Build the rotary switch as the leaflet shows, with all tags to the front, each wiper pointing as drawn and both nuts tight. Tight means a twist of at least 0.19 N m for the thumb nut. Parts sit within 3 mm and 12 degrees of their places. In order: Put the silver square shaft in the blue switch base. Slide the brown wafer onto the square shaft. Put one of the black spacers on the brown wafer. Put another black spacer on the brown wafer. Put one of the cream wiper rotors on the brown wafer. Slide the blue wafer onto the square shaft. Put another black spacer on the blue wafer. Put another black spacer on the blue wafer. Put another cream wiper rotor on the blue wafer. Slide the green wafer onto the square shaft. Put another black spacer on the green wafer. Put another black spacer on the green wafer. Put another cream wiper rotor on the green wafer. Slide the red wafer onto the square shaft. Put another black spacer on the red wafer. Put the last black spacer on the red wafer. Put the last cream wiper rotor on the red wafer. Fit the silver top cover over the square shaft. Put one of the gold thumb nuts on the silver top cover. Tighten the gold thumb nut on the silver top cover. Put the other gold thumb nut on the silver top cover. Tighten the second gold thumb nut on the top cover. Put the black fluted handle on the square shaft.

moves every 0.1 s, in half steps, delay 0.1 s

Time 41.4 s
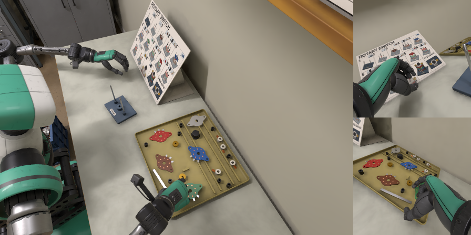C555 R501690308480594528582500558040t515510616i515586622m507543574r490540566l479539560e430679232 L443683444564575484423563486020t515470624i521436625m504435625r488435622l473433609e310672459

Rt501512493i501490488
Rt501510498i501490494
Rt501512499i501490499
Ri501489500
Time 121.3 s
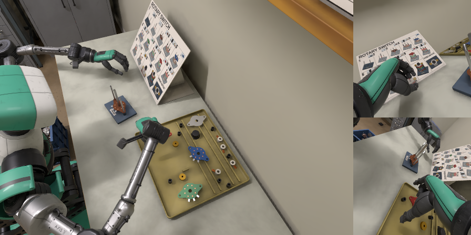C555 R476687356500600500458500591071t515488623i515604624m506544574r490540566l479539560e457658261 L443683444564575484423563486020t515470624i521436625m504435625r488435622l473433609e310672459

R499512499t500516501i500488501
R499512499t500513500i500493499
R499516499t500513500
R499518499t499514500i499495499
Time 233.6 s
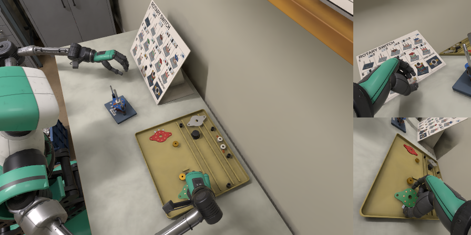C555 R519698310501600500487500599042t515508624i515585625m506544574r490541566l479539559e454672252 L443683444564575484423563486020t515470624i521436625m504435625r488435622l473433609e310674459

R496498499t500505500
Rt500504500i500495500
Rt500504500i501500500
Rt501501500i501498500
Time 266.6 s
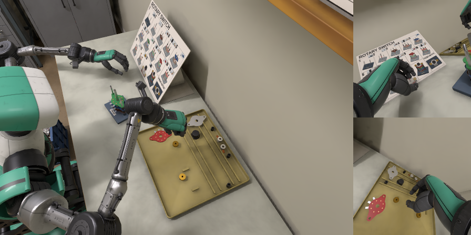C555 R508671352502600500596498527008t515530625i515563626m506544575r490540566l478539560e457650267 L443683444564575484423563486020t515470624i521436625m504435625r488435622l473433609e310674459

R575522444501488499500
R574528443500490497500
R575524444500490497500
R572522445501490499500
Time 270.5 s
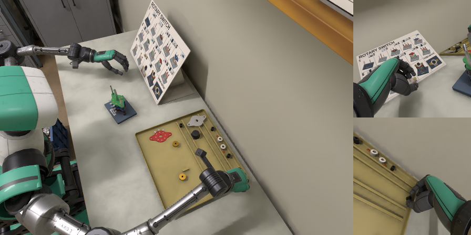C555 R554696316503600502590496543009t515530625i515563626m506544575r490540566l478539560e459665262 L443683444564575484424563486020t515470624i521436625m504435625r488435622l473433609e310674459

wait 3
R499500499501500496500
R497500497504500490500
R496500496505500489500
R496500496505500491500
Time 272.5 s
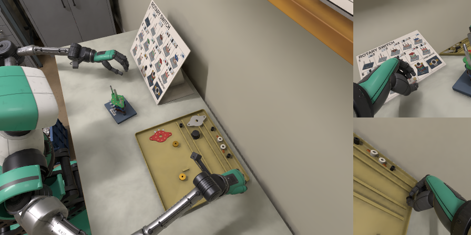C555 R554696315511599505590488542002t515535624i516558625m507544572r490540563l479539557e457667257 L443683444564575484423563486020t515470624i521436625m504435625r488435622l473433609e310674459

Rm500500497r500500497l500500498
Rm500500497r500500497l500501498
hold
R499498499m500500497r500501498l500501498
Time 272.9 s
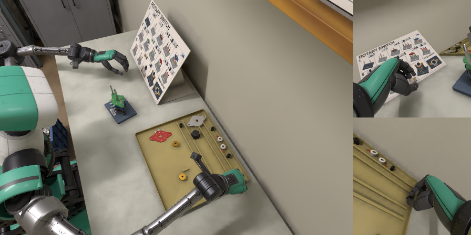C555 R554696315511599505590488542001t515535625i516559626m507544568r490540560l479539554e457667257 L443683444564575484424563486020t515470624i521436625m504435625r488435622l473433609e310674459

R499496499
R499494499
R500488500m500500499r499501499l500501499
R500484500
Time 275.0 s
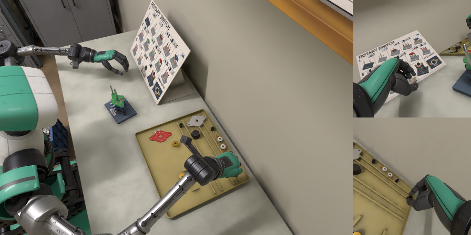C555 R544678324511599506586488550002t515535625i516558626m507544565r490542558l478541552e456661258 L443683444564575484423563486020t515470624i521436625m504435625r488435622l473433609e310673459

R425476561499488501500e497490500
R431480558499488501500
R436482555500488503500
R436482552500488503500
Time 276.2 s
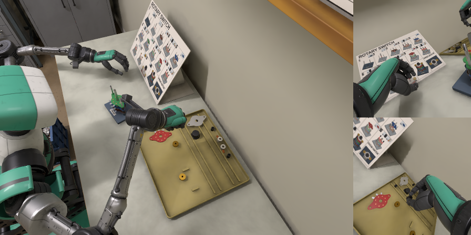C555 R498664360507599507570490570001t515535625i516558626m507544565r490542558l478541552e457652265 L443683444564575484424563486020t515470624i521436625m504435625r488435622l473433609e310673459

R433486558501488501500t502509497r500501500
R432488557501488501500e504476531
R429492554499488501500
R430492553499490501500
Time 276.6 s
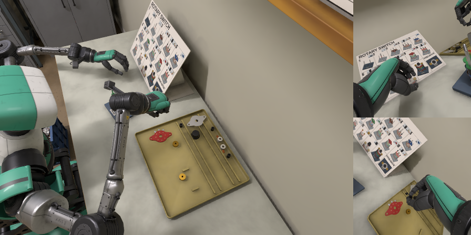C555 R486662371506599508565490575001t515535624i516558626m507544565r490542558l478541552e458649270 L443683444564575484423563486020t515470624i521436625m504435625r488435622l473433609e310673459

R432488554501490501500
R431488555501488501500
R431492555500488500500e501476545
R432494557500488500500e498476548
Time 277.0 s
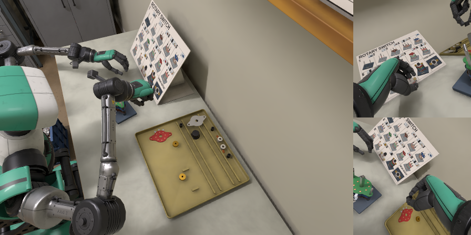C555 R471660382505600508559491580001t516535624i516558626m507544565r490542558l478541552e459645279 L443683444564575484424563486020t515470624i521436625m504435625r488435622l473433609e310673459

R432498557501486501500e498478548
R432500557500486503500e498484551
R429494554501486501500e494480552
R428500555500484500500e494486555
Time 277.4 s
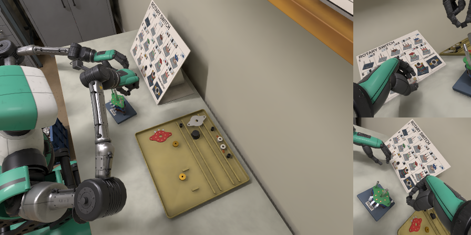C555 R457659394504600508551491586001t516535624i516558626m507544565r490542558l478541552e459640289 L443683444564575484424563486020t515470624i521436625m504435625r488435622l473433609e310673459

R431500555500484500500e491484555
R437504548500488500500
R450504538501490501500
R464508526
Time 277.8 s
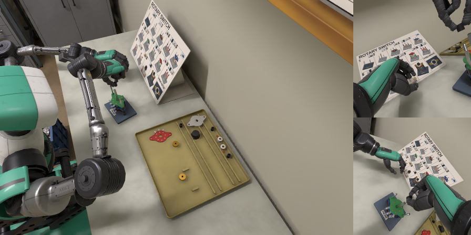C555 R443660405503600508542492590001t516535624i516558626m507544565r490542558l478541552e457637300 L443683445564575484424563486020t515470624i521436625m504435625r488435622l473433609e310673459

R478512517t501508498
R489514509
R496514502
R499512499
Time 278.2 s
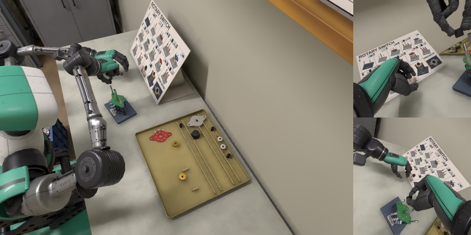C555 R437662409502600508540491591001t516535624i516558626m507544565r490542558l478541552e457637305 L443683444564575484423563486020t515470624i521436625m504435625r488435622l473433609e310673459

R500510500
R500508500
R500508500
R500506500
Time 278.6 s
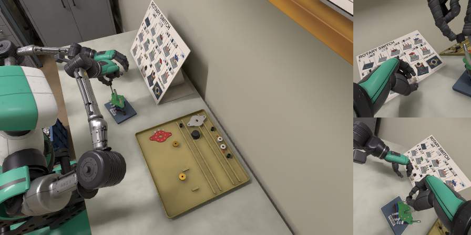C555 R437664409502600509540491591001t516535625i516558626m507544565r490542558l478541552e457638305 L443683444564575484423563486020t515470624i521436625m504435625r488435622l473433609e310673459

R500504500
hold
hold
hold
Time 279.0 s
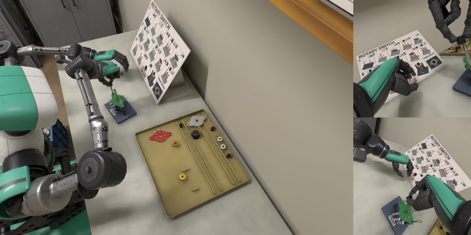C555 R437665409502600509540491591001t516535625i516558626m507544565r490542558l478541552e457638305 L443683444564575484423563486020t515470624i521436625m504435625r488435622l473433609e310673459

R499500499
R497500497
R497500497
R497500497
hold
R499502499
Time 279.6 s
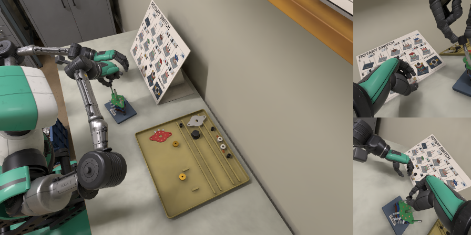C555 R437666409502600509540491591001t516535625i516558626m507544565r490542558l478541552e458638304 L443683444564575484423563486020t515470624i521436625m504435625r488435622l473433609e310673459

hold
R500502500
R500502500
hold
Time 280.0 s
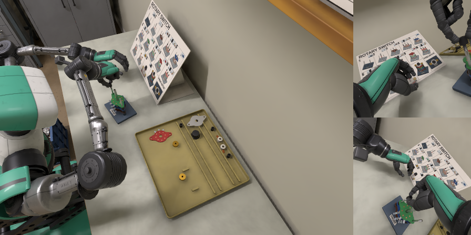C555 R437666409502600509540491591001t516535625i516558626m507544565r490542558l478541552e458638304 L443683444564575484423563486020t515470624i521436625m504435625r488435622l473433609e310673459

R499504499
R499504499
R500506497
R500508497
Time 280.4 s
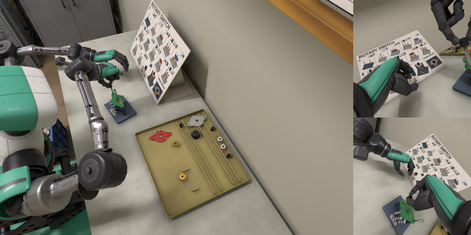C555 R437667409502600509540491591001t516535625i516558626m507544565r490542558l478541552e458639304 L443683444564575484423563486020t515470624i521436625m504435625r488435622l473433609e310673459

R499510499e498498496
R500510500
R500508500t500508498i502491497
hold
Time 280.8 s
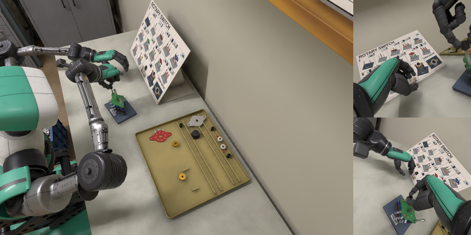C555 R437669409502600509540491591001t516535625i516558626m507544565r490542558l478541552e458639304 L443683444564575484423563486020t515470624i521436625m504435625r488435622l473433609e310674459

hold
hold
Rt500504499i500496499
Rt501500500i499500500
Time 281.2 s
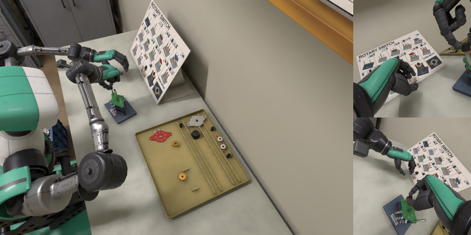C555 R437670409502600509540491591001t515535625i517558626m507544565r490542558l478541552e458639304 L443683444564575484424563486020t515470624i521436625m504435625r488435622l473433609e310674459

Rt500499500i500501500
Rt500498500i500501500
Rt500498500i500502500
Rt500497500i500503500
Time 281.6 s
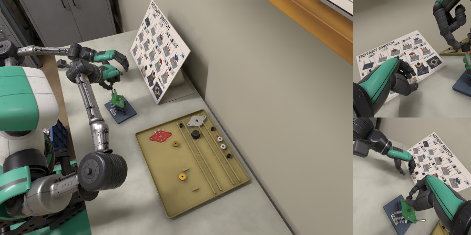C555 R437670409502600509540491591004t515533625i516560626m507544565r490542558l478541552e458639304 L443683444564575484423563486020t515470624i521436625m504435625r488435622l473433609e310674459

Rt500497500i500504500
Rm500500502r500500502l500499502
Ri499501500m500498504r500498503l500499504
Rt500500499m500499507r500498504l500499503
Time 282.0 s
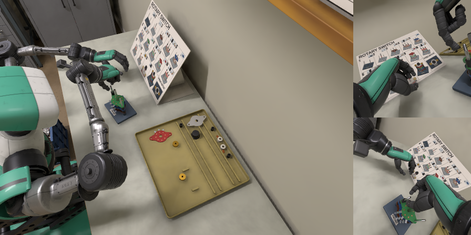C555 R437670409502600509540491591009t515530625i516563626m507544565r490542558l478541552e458639304 L443683444564575484423563486020t515470624i521436625m504435625r488435622l473433609e310674459

R500490500i499499499r500499503l501498503
R500474500m499501504l501498503
R508462497r500500502
R520458494499498499500m500500502r500500502
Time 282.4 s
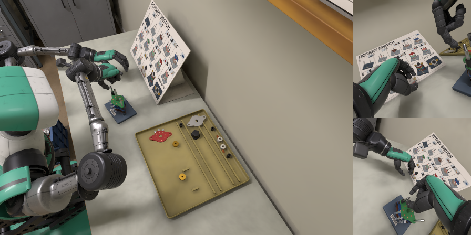C555 R437666409502600509540491591008t515530624i515563625m506543572r490541562l479538557e457638304 L443683444564575484423563486020t515470624i521436625m504435625r488435622l473433609e310674459

R542464488498492493500t500501500m500500502r500500502l500501501
R565480482497484489500r500500502
R580494477497478486500r500500502l500501501e516522466
R586498474498476484500l500500501e515524464
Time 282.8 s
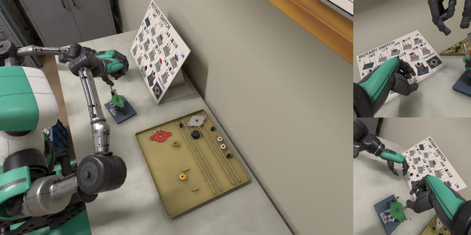C555 R445661406506600508534491594007t515531624i515563625m506543574r490541564l479539558e458639301 L443683444564575484424563486020t515470624i521436625m504435625r488435622l473433609e310674459

R584498473498474484500e513526466
R583500471497476483500
R581498473498478484500
R580506474497480486500
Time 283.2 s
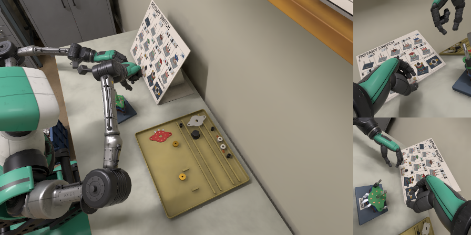C555 R465660400517598508514490599007t515531624i515563625m506543574r490540566l479539559e462646293 L443683445564575484423563486020t515470624i521436625m504435625r488435622l473433609e310674459

R581514475497482489500
R583518477498482487500
R586522474498482487500e508524483
R584526470498482487500
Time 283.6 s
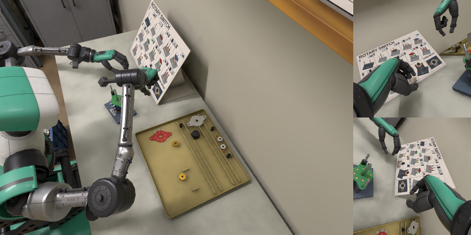C555 R483663395524597509499491600007t515531624i515563625m506543574r490540566l479539559e464652290 L443683444564575484423563486020t515470624i521436625m504435625r488435622l473433609e310674459

R581528470498482487500
R580532471497482489500
R581532473497482489500
R581534473498482487500
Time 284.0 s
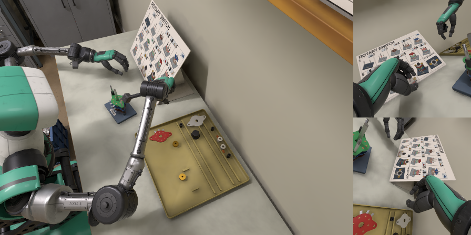C555 R500669389531594511486493599007t515531624i515563625m506543574r490540566l479539559e466658288 L443683444564575484423563486020t515470624i521436625m504435625r488435622l473433609e310674459

R581534473498482487500
R580532474498484487500e503514508
R577532474497486489500
R574532474498488490500
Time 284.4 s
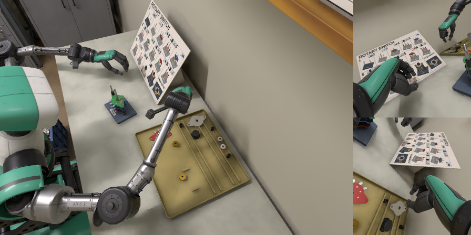C555 R516676385536592514474496597007t515531624i515563625m506543574r490540566l479539559e467662289 L443683444564575484423563486020t515470624i521436625m504435625r488435622l473433609e310674459

R576538473498490493500
R580540474498492493500
R576538476500494494500
R565532479500494494500
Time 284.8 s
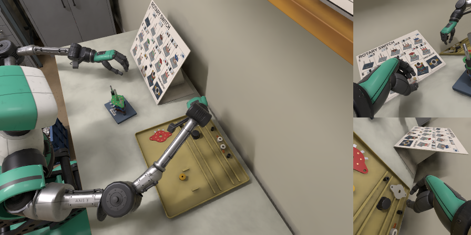C555 R532683379540590516467498594007t515531624i515563625m506543574r490540566l479539559e467665295 L443683444564575484423563486020t515470624i521436625m504435625r488435622l473433609e310673459

R549524483498496496500
R534516491498498496500
R518516495
R507518498
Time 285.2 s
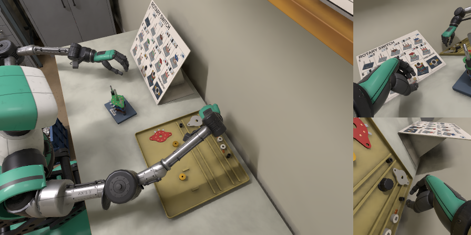C555 R543689376542589517464500593007t515531624i515563625m506543574r490540566l479539559e467665304 L443683444564575484423563486020t515470624i521436625m504435625r488435622l473433609e310673459

R501520499
R500520500
R500520500
R501518499
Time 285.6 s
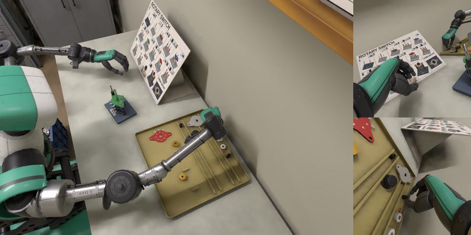C555 R544693376542589516464500593007t515531624i515563625m506543574r490540566l479539559e467667303 L443683444564575484423563486020t515470624i521436625m504435625r488435622l473433609e310673459

R501514499
R500508500500498500500
R499506501
R499504501
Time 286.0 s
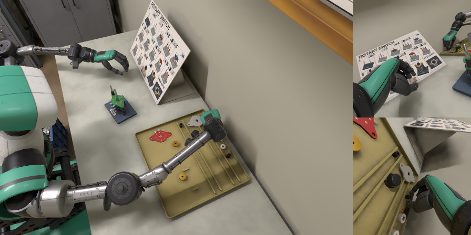C555 R544697376542589516464500593007t515531624i515563625m506543574r490540566l479539559e467669303 L443683444564575484423563486020t515470624i521436625m504435625r488435622l473433609e310673459

hold
hold
hold
R501500499t500504500i500496500
hold
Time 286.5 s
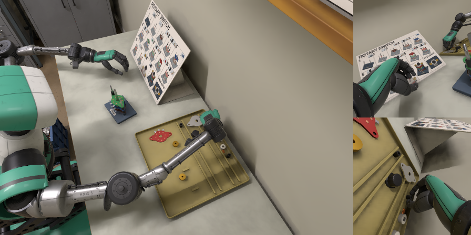C555 R544697376542589517463500593006t515532624i515562625m506543574r490540566l479539559e467669303 L443683444564575484423563486020t515470624i521436625m504435625r488435622l473433609e310673459

Ri500496500
Rt500499500i500499500
Rt501503499i501496499
Rt501508497i501492497m500500497r500500497l501501498
Rt501511496i502489496
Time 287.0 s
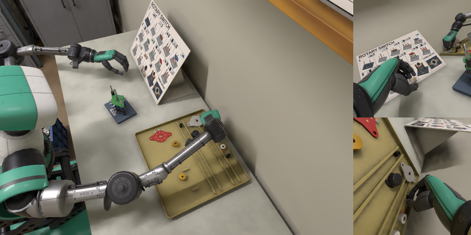C555 R544697376542589517463500593004t515533624i516560626m506543574r490540566l479539559e467669303 L443683444564575484423563486020t515470624i521436625m504435625r488435622l473433609e310673459

Rt501510497m500500497r500500497l501501497
Rm500500497r500500497l500500498
R501486499i501491497m500500497l500500498
R503472500t501510497m500500497r500500497l500500498
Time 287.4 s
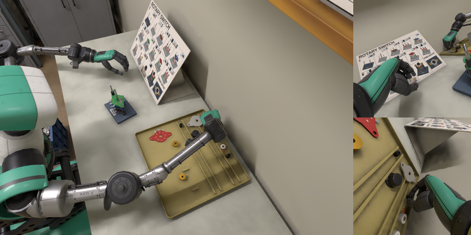C555 R544697376542589517463500593002t515535624i516558625m506544570r490541562l479540556e467669303 L443683444564575484423563486020t515470624i521436625m504435625r488435622l473433609e310673459

R499452501500502500500m500500497r500501497l500501498
R493442504500504500500
R472436506500508500500m500500497r500501497l500501498e501474467
R448440511500512500500
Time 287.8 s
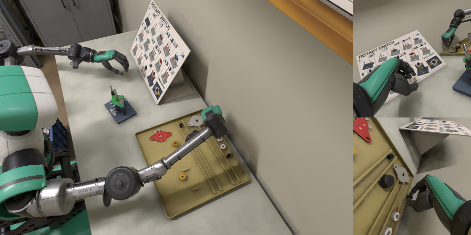C555 R544689376542589516464500593002t515535624i516558625m506544567r490541559l479540554e467665306 L443683444564575484423563486020t515470624i521436625m504435625r488435622l473433609e310673459

R425448509500514500500m500500497r500501498l500501498
R413448513500514500500
R410456513500516500500
R413462516501516501500m500501499r500501499l500500499
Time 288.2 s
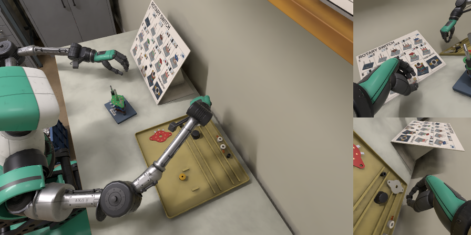C555 R531678378544589512473500596002t515535624i516558625m506544564r490542557l478542552e467662292 L443683444564575484424563486020t515470624i521436625m504435625r488435622l473433609e310674459

R415468516501514501500
R413472516500514503500e491474478
R411472518499516501500e490470485
R410470519500516500500e490470490
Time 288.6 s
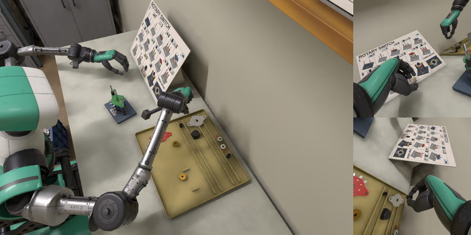C555 R513671381545589507484500599002t515535624i516558625m507545563r490543556l478542551e465658284 L443683444564575484423563486020t515470624i521436625m504435625r488435622l473433609e310674459

R410474519500514500500e491472497
R410474519501514501500e490470502
R411478518500516503500
R411482515499516501500
